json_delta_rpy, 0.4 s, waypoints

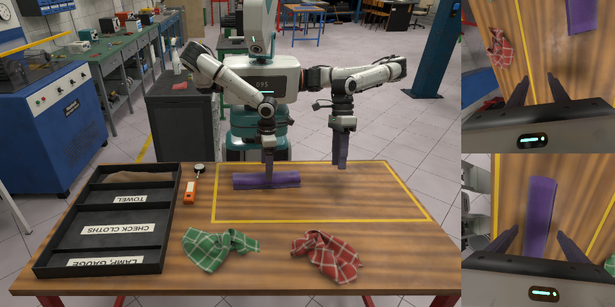R 391 7 892, -1 3 -100, 100 6 -1, 105. L 493 240 982, 34 0 -94, -94 0 -34, 50. Base. Camera 1299 -106 1535, -85 -2 -53, -1 100 -2

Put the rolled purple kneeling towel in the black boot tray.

{"right": {"position": {"x": 0.0, "y": -0.2, "z": -5.2}, "rotation": {"roll": 0.2, "pitch": -0.2, "yaw": 0.0}, "grip": 0.84}, "left": {"position": {"x": 0.3, "y": -0.5, "z": -0.6}, "rotation": {"roll": 0.1, "pitch": 0.0, "yaw": 0.0}}}
